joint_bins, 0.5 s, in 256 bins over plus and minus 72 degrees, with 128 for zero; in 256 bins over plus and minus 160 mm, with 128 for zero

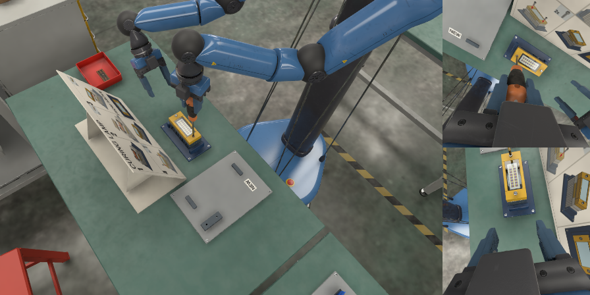R joints 26 21 67 32 -103 -113, 512 -296 952, 0 57 -82, 100 0 0, 68. L joints -35 34 75 0 -109 54, 524 -99 1074, -1 1 -100, 32 -95 -1, 31. Torso joints 845. Base. Camera 844 347 1824, -35 -34 -88, -76 65 5

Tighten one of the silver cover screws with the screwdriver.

128 128 128 128 128 128 184 128 128 127 128 129 109 1 128 128 128 128
